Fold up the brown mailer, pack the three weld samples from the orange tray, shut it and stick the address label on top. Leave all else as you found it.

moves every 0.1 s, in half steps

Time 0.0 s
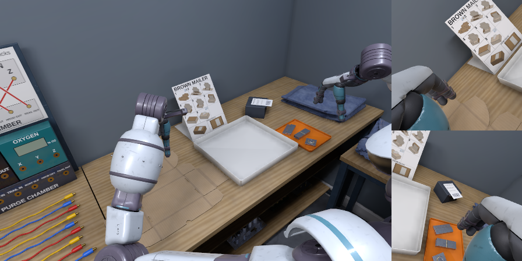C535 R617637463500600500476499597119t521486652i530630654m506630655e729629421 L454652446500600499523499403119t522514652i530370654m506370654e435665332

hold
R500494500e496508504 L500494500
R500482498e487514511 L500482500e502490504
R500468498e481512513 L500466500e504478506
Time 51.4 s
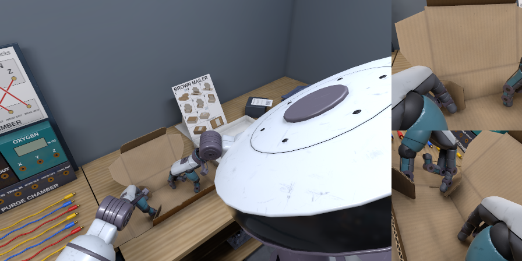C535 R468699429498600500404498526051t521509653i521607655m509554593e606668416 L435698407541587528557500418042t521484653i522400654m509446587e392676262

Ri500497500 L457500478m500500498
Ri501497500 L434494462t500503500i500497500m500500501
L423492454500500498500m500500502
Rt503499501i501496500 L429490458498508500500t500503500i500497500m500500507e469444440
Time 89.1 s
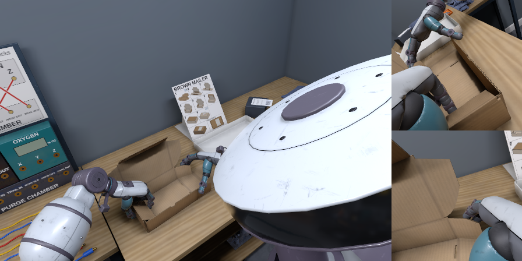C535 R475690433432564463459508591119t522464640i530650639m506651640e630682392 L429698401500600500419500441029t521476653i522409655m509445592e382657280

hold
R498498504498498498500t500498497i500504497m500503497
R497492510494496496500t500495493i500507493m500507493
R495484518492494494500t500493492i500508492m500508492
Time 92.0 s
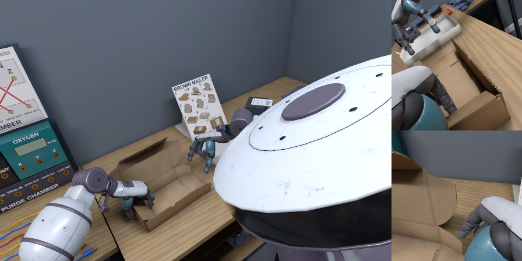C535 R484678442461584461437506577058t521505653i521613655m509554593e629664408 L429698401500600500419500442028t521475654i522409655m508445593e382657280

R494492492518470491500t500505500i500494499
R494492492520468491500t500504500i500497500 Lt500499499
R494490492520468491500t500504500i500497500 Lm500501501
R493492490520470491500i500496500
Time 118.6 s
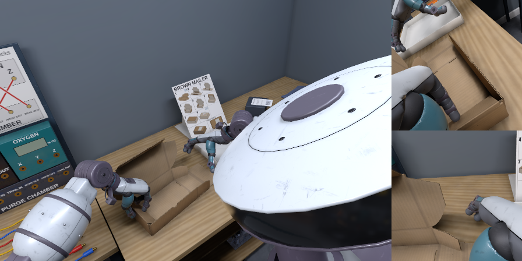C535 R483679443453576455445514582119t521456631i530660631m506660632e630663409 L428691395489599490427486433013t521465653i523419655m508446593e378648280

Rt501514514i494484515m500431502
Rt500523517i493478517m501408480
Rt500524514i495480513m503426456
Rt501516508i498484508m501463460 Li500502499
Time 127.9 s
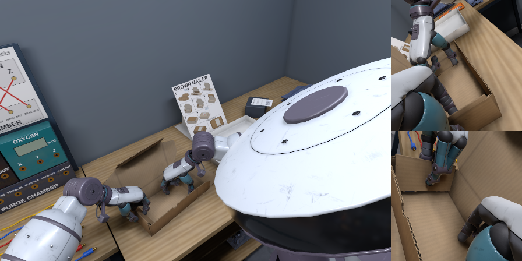C535 R462699424498600501400498510050t520509653i521605654m509554591e599669417 L428694391500600501429500430002t522450653i522411655m509446588e378652268

hold
L498502504t501488496i501514497
Lt501487495i502515497m500500499
L498504504t501486495
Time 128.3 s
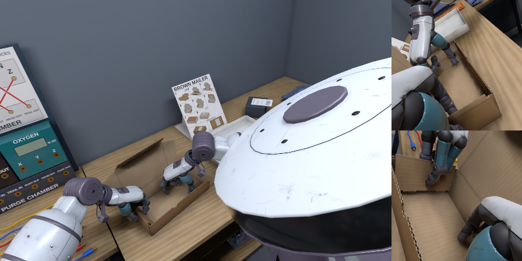C535 R462699424498600501400498510050t520509653i521605654m509554591e599670417 L428694391500600500429500430001t522450653i522411655m509446586e378652268

Lt501485495i502516497m500500499
Lt502484494i502517496m500500499
hold
Lt502482494i502518496m500500499
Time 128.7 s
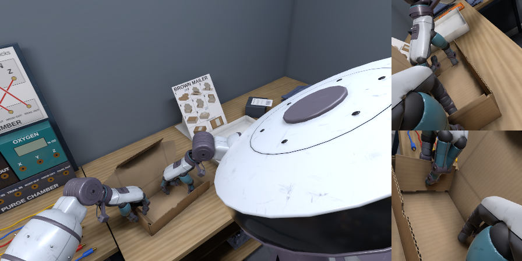C535 R462699424498600501400498510050t520509653i521605654m509554591e599669417 L428694391500600501429500430000t522449653i522412655m509446585e378652268

Lt502482493i503519496m500500499
Lt502481493m500500498
L498506508498502500500t503480492i503520495
L499506510t503479492i503521495
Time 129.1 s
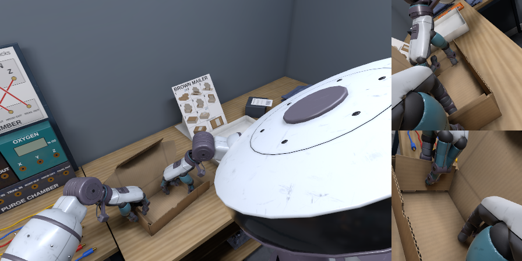C535 R462699424498600501400498510050t520509653i521605654m509554591e599669417 L427694391499600500428500430000t522449653i522413655m509446583e378652268

hold
Lt502477491i503522494m500499499
L498506508500500498500t502476490i503523494
hold
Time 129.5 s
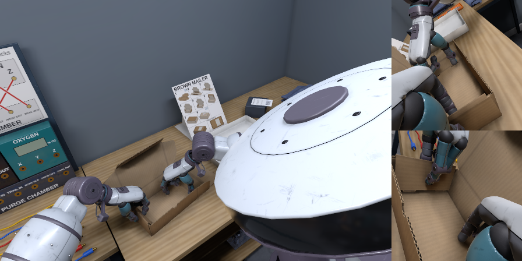C535 R462699423498600501400498510050t520509653i521605654m509554591e599669417 L427694391500600500428500430000t522449653i522414655m509445583e378652268

Lt503474489i504524493m500500499
hold
Lt503473488i504525492m500500499
Lt503472487i504526492m500500499
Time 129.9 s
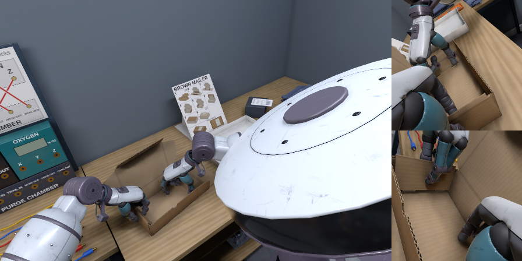C535 R462699423498600501400498510050t520509653i521605654m509554591e599670417 L427694391500600500428500430000t523449653i523414654m509445582e378652268

Lt502478491i503520495
L501504510t501493498i501507499
L503502512t500501500i500499500m500500501
L503500512
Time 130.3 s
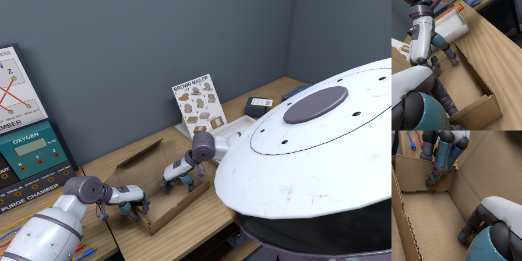C535 R462699423498600501400498510050t520509653i521605654m509554591e599670417 L428693391500600500428500431004t523453654i523413655m509445581e378652269

Lt500499499i500499500
L498502508t500498499i500499500
L498500506t500499499i500497500
L498498506t499506499i499493500m500501503
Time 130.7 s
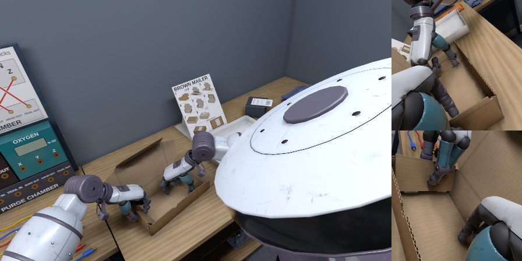C535 R462699424498600501400498510050t520509653i521605654m509554591e599670417 L428693392500600500428500430008t523456654i523410655m509445582e378652269

Lt498515499i498488500m500501506
Lt498524498i498485499m500500507
Lt499521500i499483499m500500507
L494506502t500515501i500483499
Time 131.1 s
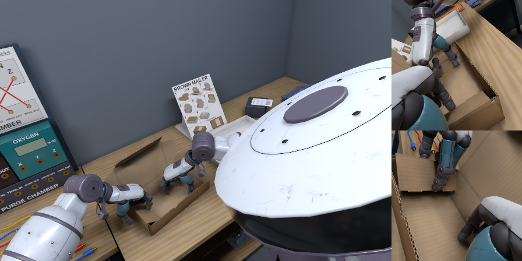C535 R462699424498600501400498510050t520509653i521605654m509554591e599670417 L428692392500600500428500430041t521479653i520391654m509446591e378652269

L494506500t500510501i501485499m500500503
L494506500e498492496
hold
L494504502t500501500i500501501
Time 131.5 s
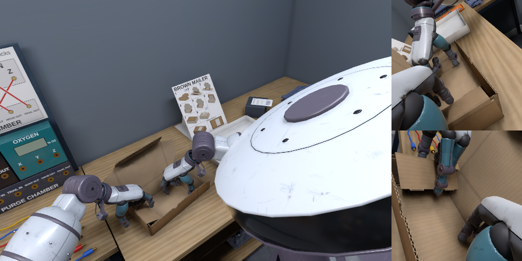C535 R462699424498600501400498510050t520509653i521605654m509554591e599669417 L427693391500600500428500430054t521486653i521379653m509446592e378651269

L494508500i500504501
L494506500i500506501
L494506500i500508501
L492506500i500509501
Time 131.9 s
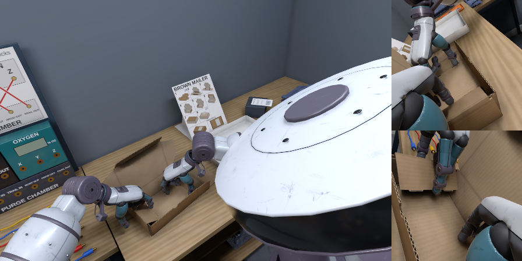C535 R462699424498600501400498510050t521509653i521605654m509554591e599669417 L427693391500600500428500430053t521487653i521381654m509446593e378651268

L492506500i501510501
L494506500i501510501
L494508502i501509501
L494512502
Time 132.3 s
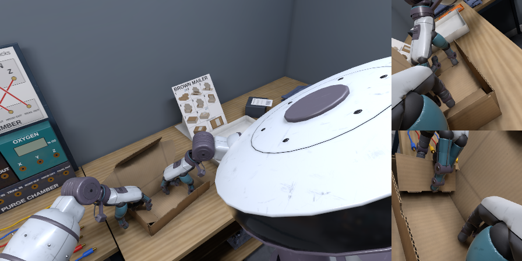C535 R462699424498600501400498510050t521509653i521605654m509554591e599669417 L427693390500600500428501430050t521487653i522387654m509446592e378651267

L496518502i500507501m500500501
L494524502
L494530502i500506501
L494534500
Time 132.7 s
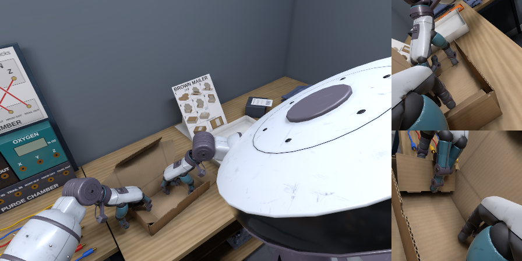C535 R462699423499600501400498510049t520510653i521606654m509554591e599669417 L427694391500600501428501431048t521486653i522390655m509446589e378651267

L492536500
L492540498i500502500m500500505
L492542498i500501500m499499506
Li499500500
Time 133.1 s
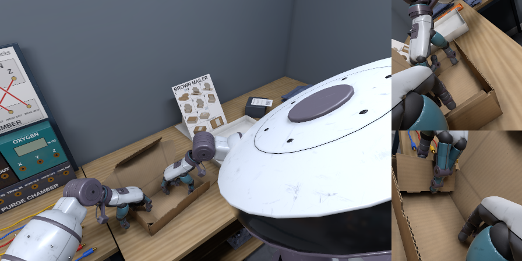C535 R462699423499600501400499510049t520511653i521606654m509554591e599669417 L427695391499600502428501431048t521486653i522392655m509445587e378652268

Li500499500m500500508
Li500499500m500500509
Li500498500m500500510
Lm500500511
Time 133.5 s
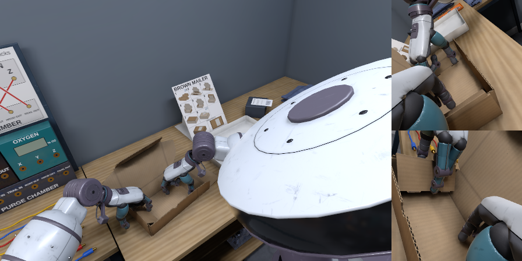C535 R462699423499600501400499510049t520511653i521606654m509554591e599669417 L427695391499600502428501431049t521486653i521390655m509444586e378652267

Li500499500m500500512
Li500499500m500500513
Lm499500513
Lm499500514
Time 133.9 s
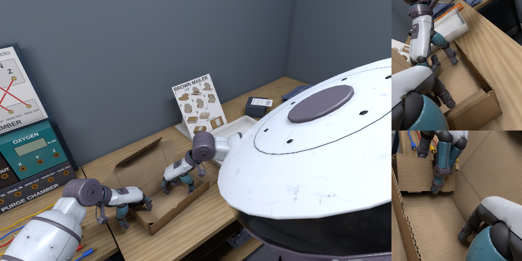C535 R462699423499600501400499510049t520511653i520606654m509554591e599669417 L427694391499600502428501431049t521486653i521388655m509446588e378652267

Lm499500514
Lm500499515
Lm500499516
Li500501500
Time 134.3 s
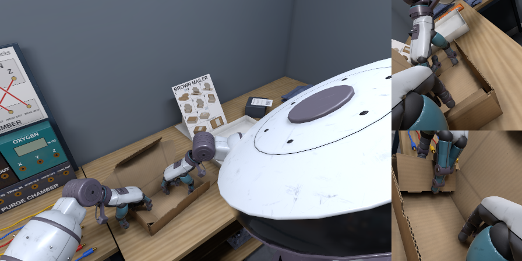C535 R462699423499600501400499510049t520511653i520606654m509554591e599669417 L427694391499600503428501431048t521486653i521387655m509448591e378651267

Li500502499m499497515
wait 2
Lm499496514
hold
Li500502501m499495514
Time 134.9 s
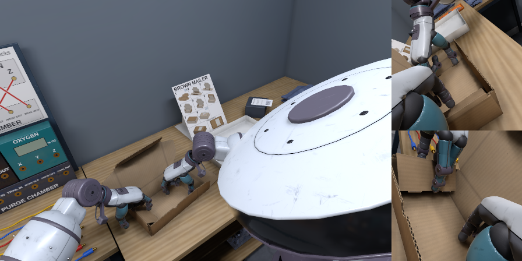C535 R462699423499600501400499510049t520511653i520606654m509554591e599669417 L427694391499600503428501430048t521486653i521388654m508448592e378651267

hold
hold
Lm500495514
hold
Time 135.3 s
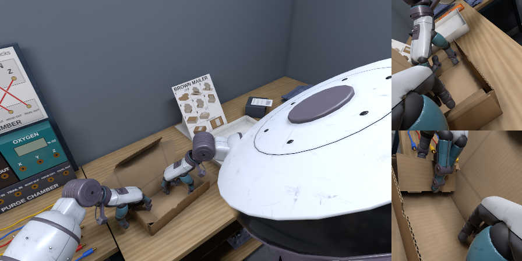C535 R462699423499600501400499510049t520511653i520606654m509554591e599669417 L427694391499600503428502430048t521486653i521389655m509448592e378651267

Lm500495513
Lm499495513
hold
hold
